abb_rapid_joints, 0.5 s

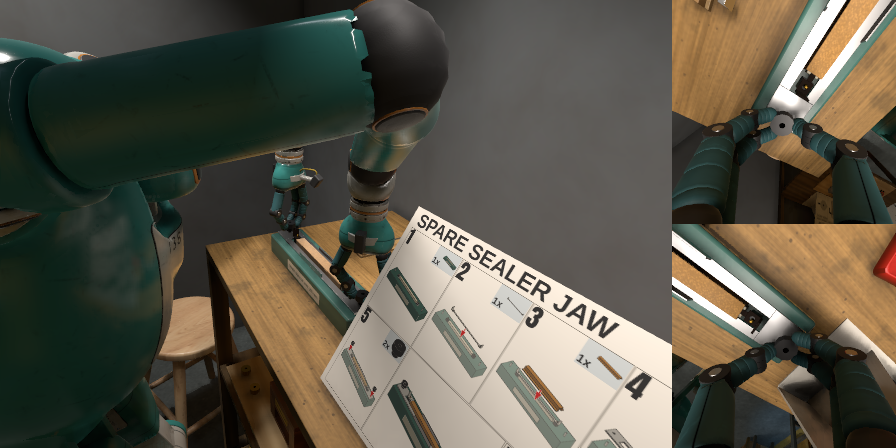R joints 109 39 -108 98 104 -59 111, 436 -63 80, 0 -1 -100, 79 -62 1, 14, tips 0 -16 143, 12 16 146, -12 14 145. L joints 64 70 -61 120 -98 86 -78, 378 247 81, 0 0 -100, -78 -63 0, 14, tips 0 16 144, 12 -16 146, -12 -14 146. Torso joints 487. Base. Camera 185 -606 486, 31 85 -42, 95 -32 5
T_ROB_R: MoveAbsJ [108.5,39.1,-108.5,97.8,104.5,-59.1,110.8], vmax, fine, tool0;
T_ROB_R: g_MoveTo 13.8;
T_ROB_R: Set_thumb [0.0,-15.8,143.4];
T_ROB_R: Set_index [11.5,16.4,145.6];
T_ROB_R: Set_middle [-11.5,13.9,144.8];
T_ROB_L: MoveAbsJ [63.9,70.4,-60.9,119.8,-97.5,86.0,-78.2], vmax, fine, tool0;
T_ROB_L: g_MoveTo 14.0;
T_ROB_L: Set_thumb [0.0,16.1,144.3];
T_ROB_L: Set_index [11.5,-16.0,146.1];
T_ROB_L: Set_middle [-11.5,-13.9,145.5];
Set_torso [487.2];
Set_base [0.0,0.0,0.0];

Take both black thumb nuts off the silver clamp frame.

T_ROB_R: MoveAbsJ [104.6,40.9,-102.6,98.3,100.5,-63.3,44.2], vmax, fine, tool0;
T_ROB_R: g_MoveTo 0.6;
T_ROB_R: Set_thumb [0.0,15.8,124.0];
T_ROB_R: Set_index [11.5,-12.0,131.7];
T_ROB_R: Set_middle [-11.5,-10.4,133.0];
T_ROB_L: MoveAbsJ [62.5,69.8,-58.5,119.5,-98.0,87.4,-11.3], vmax, fine, tool0;
T_ROB_L: g_MoveTo 0.0;
T_ROB_L: Set_thumb [0.0,-17.4,123.3];
T_ROB_L: Set_index [11.5,12.6,131.7];
T_ROB_L: Set_middle [-11.5,12.5,132.7];
